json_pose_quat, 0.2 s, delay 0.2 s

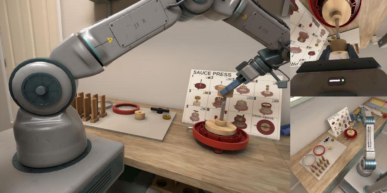R 516 -365 218, 18 65 -73, -96 27 0, 53. Base. Camera -193 -337 344, 89 38 -24, 41 -91 4
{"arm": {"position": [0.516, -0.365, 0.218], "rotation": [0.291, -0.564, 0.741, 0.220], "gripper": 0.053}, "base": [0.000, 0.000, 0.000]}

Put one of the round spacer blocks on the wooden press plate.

{"arm": {"position": [0.515, -0.366, 0.209], "gripper": 0.043}}
